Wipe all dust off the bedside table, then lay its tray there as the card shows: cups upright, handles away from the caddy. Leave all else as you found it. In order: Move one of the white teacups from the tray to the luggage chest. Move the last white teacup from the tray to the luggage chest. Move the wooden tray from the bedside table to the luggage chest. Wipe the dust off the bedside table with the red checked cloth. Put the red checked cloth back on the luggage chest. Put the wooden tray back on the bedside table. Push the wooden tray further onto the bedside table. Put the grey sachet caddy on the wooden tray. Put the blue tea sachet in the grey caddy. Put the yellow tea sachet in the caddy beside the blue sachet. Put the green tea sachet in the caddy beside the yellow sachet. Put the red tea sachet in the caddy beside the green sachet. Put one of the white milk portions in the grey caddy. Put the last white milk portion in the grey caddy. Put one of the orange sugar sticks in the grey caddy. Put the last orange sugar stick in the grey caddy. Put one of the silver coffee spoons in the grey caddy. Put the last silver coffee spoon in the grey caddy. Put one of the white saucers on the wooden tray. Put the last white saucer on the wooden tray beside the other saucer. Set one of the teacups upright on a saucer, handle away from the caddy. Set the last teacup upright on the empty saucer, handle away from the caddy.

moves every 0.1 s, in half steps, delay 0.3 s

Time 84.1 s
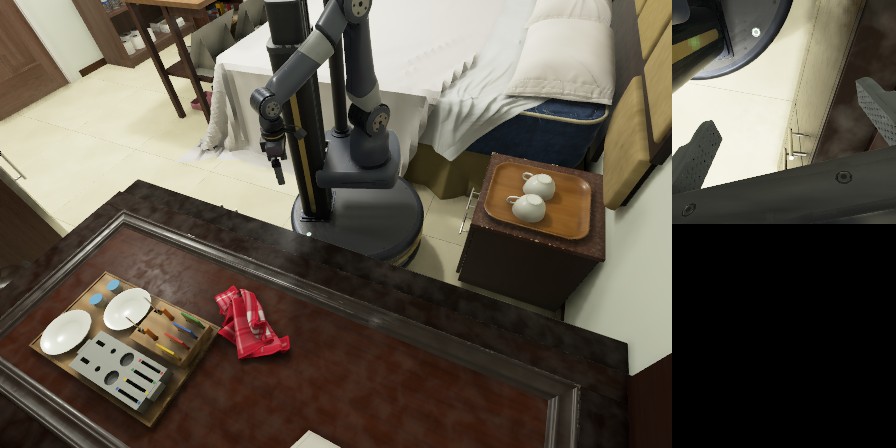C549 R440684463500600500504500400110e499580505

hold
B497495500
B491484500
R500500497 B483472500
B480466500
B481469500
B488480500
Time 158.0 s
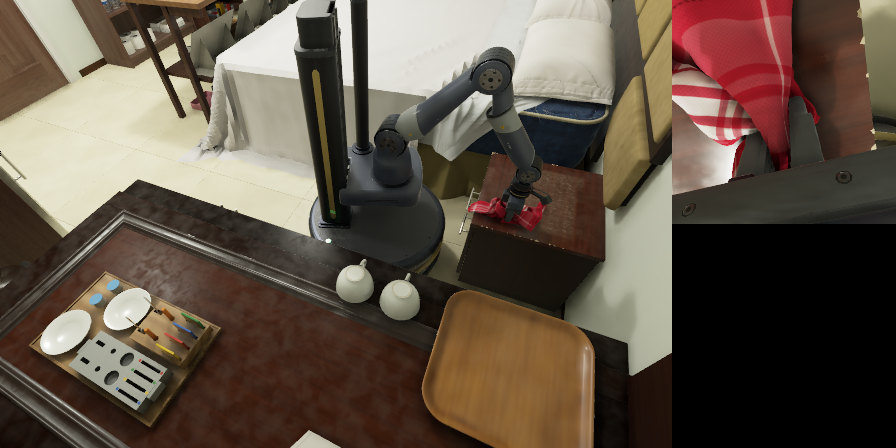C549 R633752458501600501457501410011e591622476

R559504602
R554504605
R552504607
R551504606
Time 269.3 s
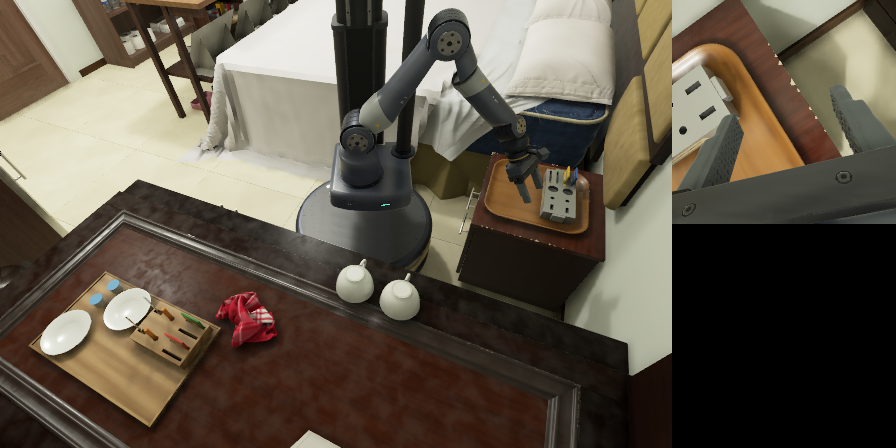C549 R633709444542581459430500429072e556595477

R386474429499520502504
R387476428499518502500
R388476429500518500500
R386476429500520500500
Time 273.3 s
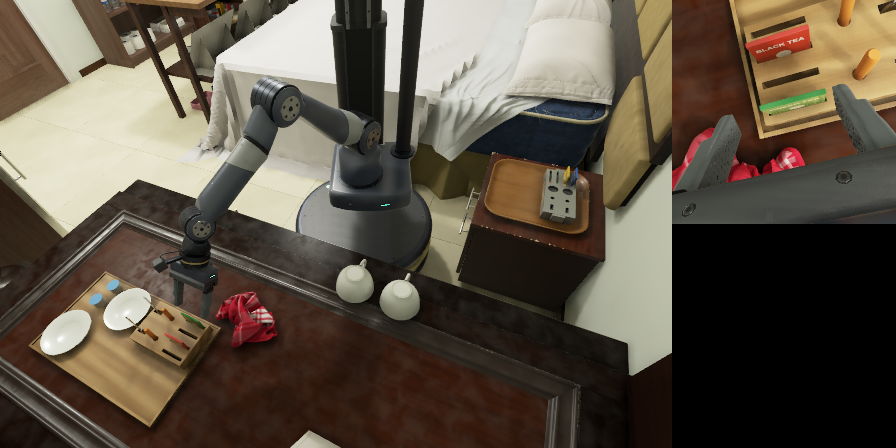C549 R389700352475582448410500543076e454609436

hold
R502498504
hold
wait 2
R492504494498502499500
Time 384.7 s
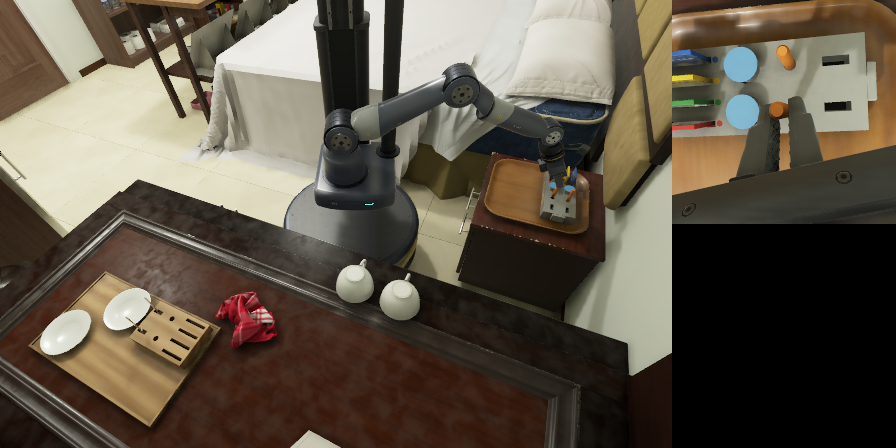C549 R673726474545589490479500402010e572633483

R498510499
hold
hold
hold
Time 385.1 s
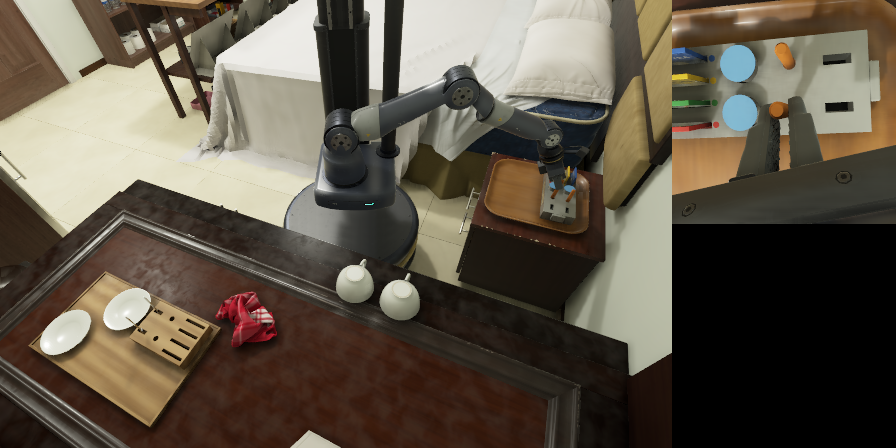C549 R673729474545589490479500402010e573635483

R497510500
R497522500
R498528499501500498500
R500522500
R500514500
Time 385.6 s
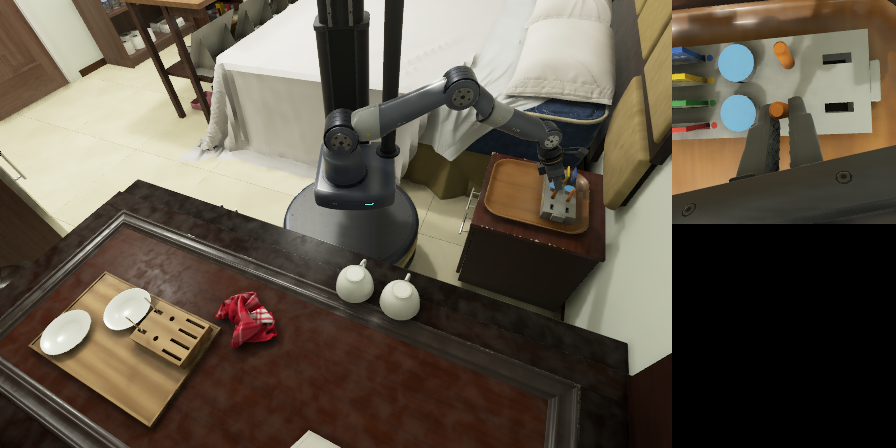C549 R673730474545589490479500402010e573635483

R500506500500500500512
hold
R497500500
hold
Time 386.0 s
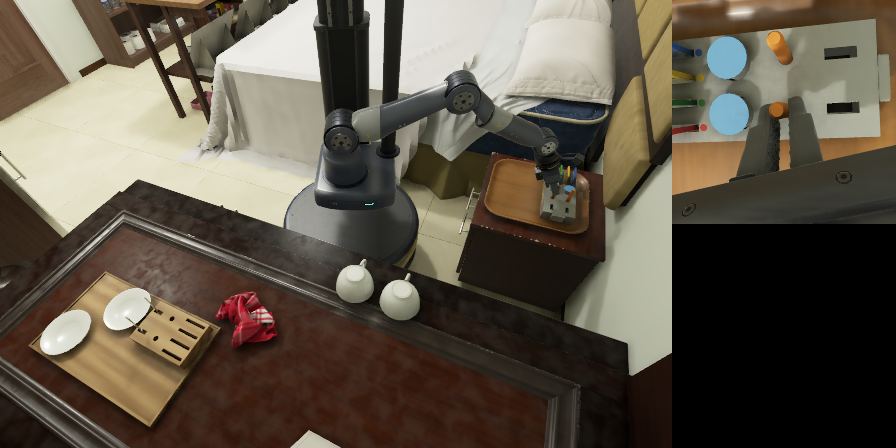C549 R673735474546588491479501402010e574638483

hold
hold
hold
hold
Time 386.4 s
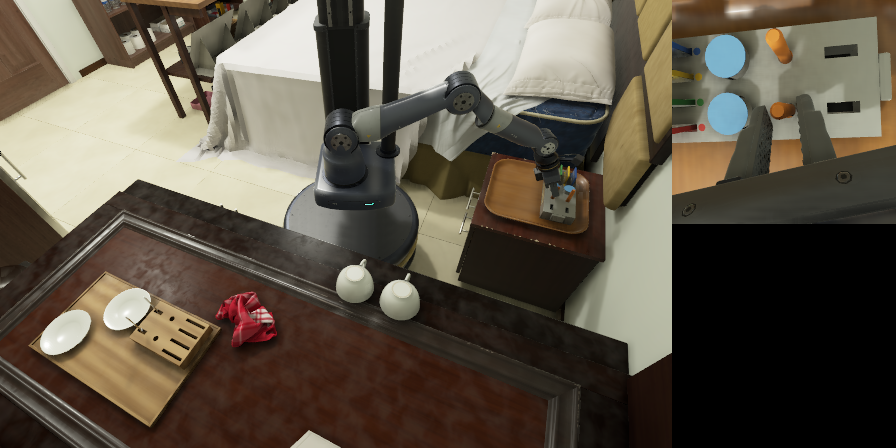C549 R673736474546588491479501402022e574639483

hold
hold
hold
hold
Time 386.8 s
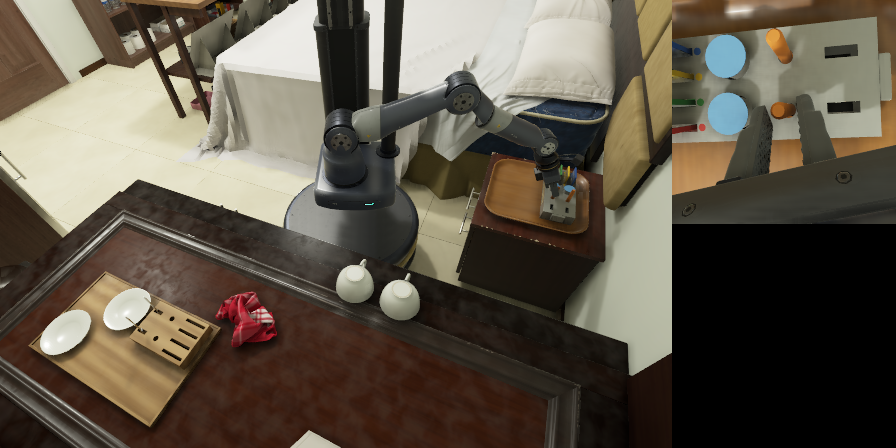C549 R673736474546588491479501402022e574639483

hold
hold
hold
R500482500
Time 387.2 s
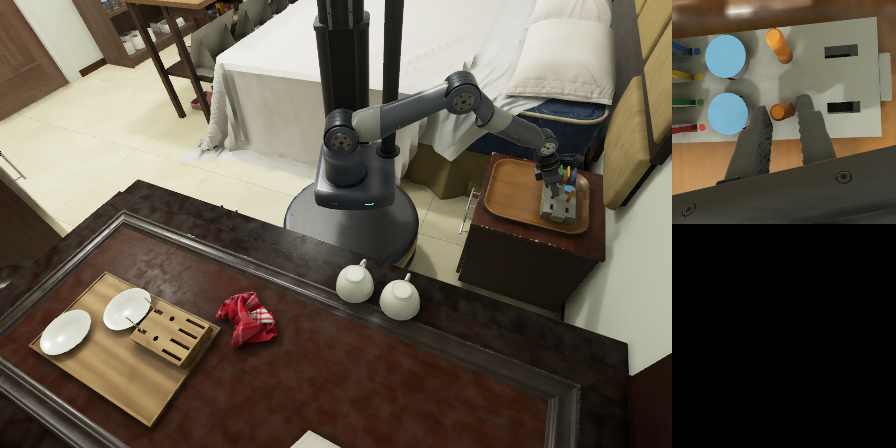C549 R673736474546588491479501402022e574639483

R498462499
R492442494
R481438486500504500500
R455444464500510500500
R424460441500514500500
R405466426500518500500
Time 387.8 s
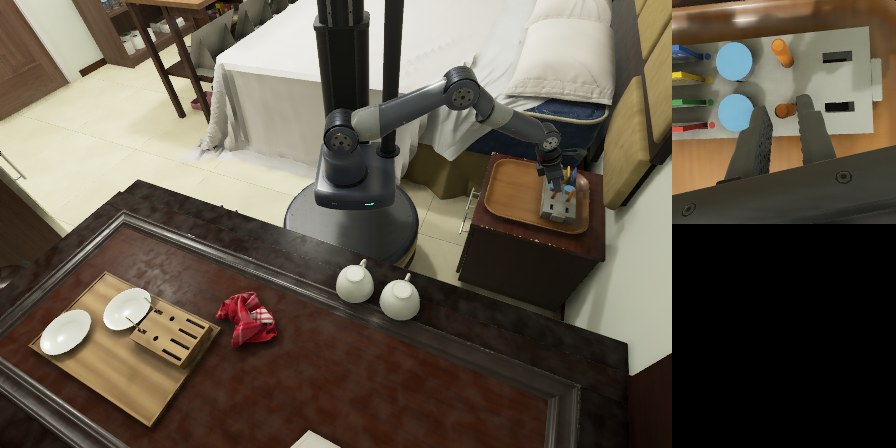C549 R672727473546588491479501402022e571630483

R399470422500520500500
R394472421500520500500
R392472421500520500500
R389474425500520500500
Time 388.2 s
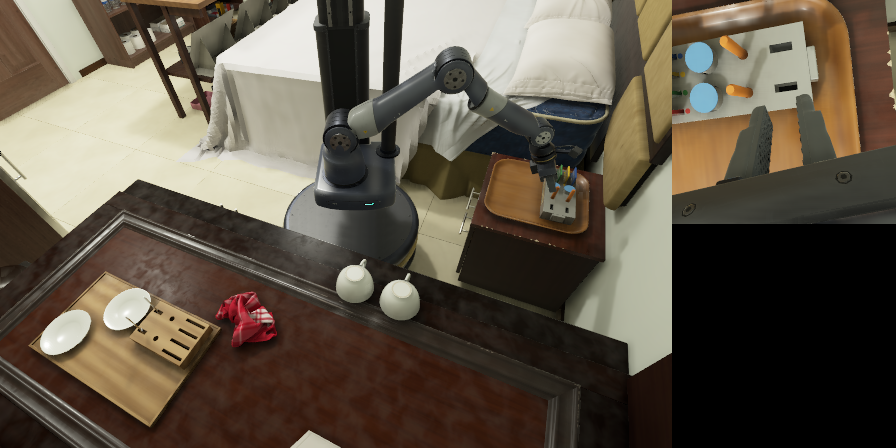C549 R658719462545588486470501405022e563618479

R391476426499520502500
R388474426499520502500
R390474427500520500500
R387476428500522500500
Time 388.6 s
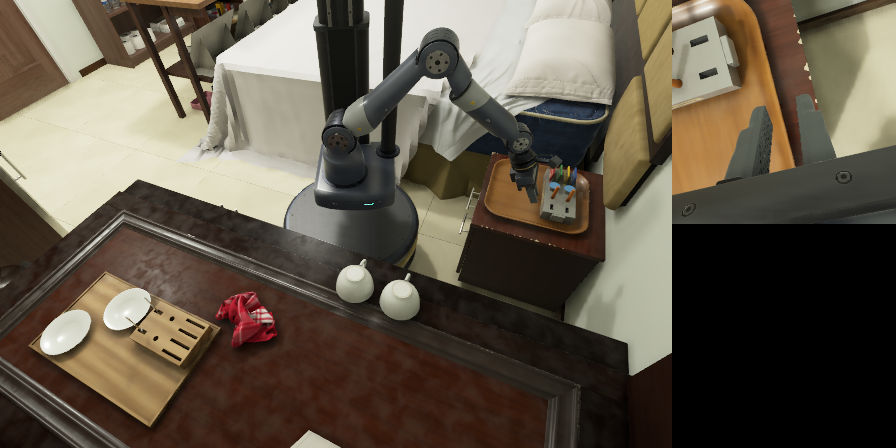C549 R635713445543588480456501410022e550603472

R384480431499522502500
R385482434499520502500
R385480434500520500500
R382480437500522500500
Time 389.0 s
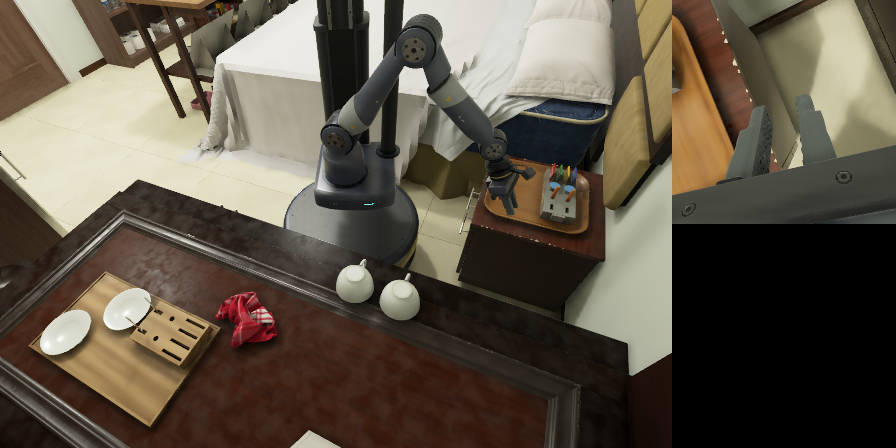C549 R608708427539588473441501419022e533592466

R382482441499522502512
R380484443499520502500
R380484443499520502500
R378484443499522502500
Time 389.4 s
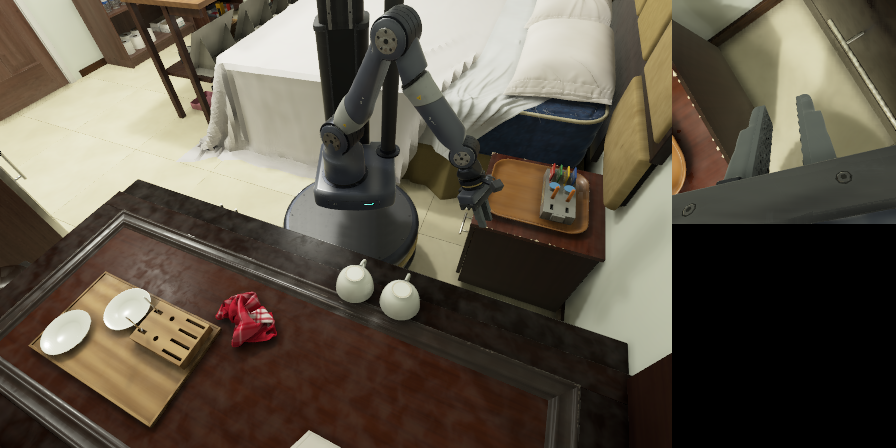C549 R587704415535588468431501428022e522587464

R376484445500522500500
R374484448498522499500
R372484451499522502500
R369484455499522502500
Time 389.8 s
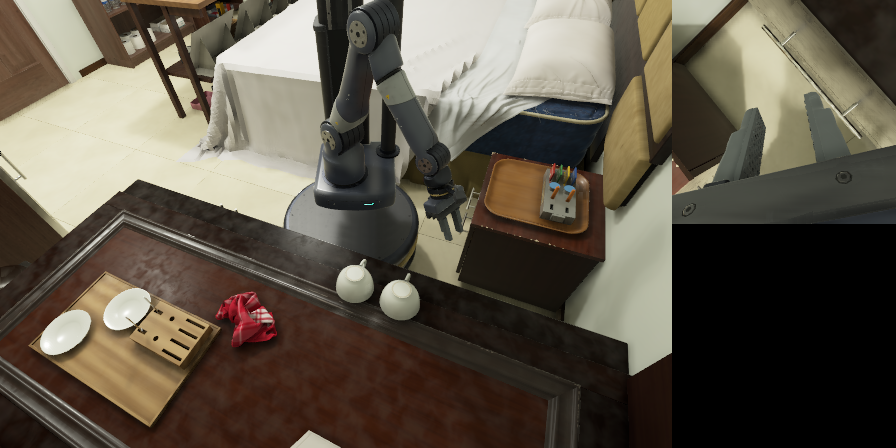C549 R561701403530588462421501439034e509583464

R371486456499520502500
R372488457499520502500
R372490457499522502500
R370490457499522502500
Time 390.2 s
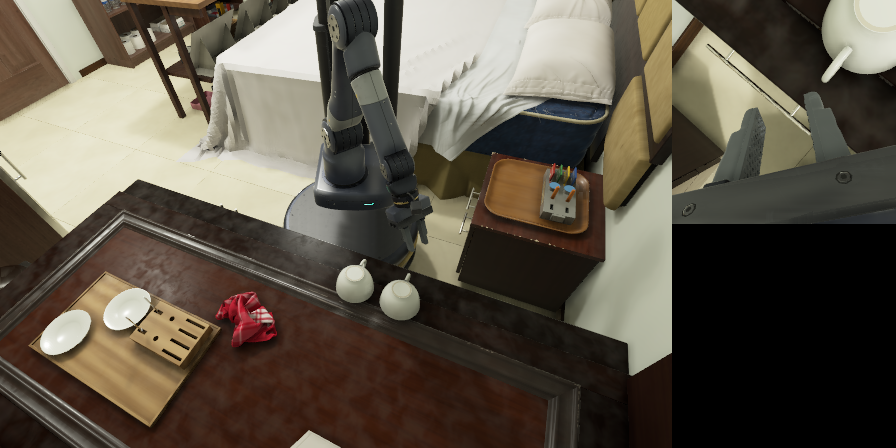C549 R534698392524588458412501453034e498580465

R368490459499522502500
R370488460499522502500
R370488463500522500500
R370486467500520500500
